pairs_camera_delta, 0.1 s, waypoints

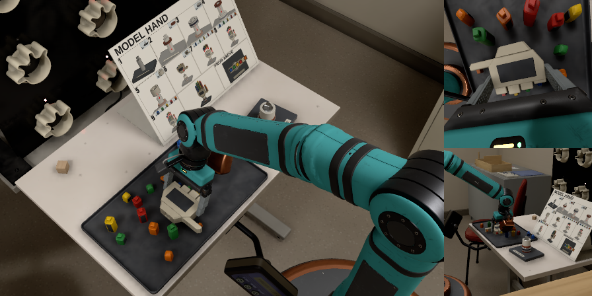R -95 123 1219, -21 75 63, -75 -53 39, 102. Camera 1089, -1 -58 -81

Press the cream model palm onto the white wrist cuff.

position x=+0 y=+0 z=-1 grip=-8
